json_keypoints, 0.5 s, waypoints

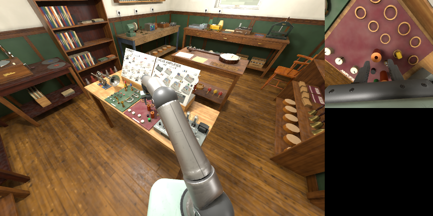R 658 317 107, 8 2 -100, 30 -95 0, 43. Head 5 46. Camera 13 156 718, 70 6 -72, 8 -100 0
{"arm": {"points": [648.1, 314.4, 226.2, 648.3, 347.2, 106.6, 667.4, 287.5, 106.7]}, "head": [0.079, 0.799]}

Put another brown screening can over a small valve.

{"arm": {"points": [653.8, 324.0, 176.3, 654.3, 356.6, 56.6, 673.7, 297.1, 56.8]}, "head": [0.077, 0.799]}
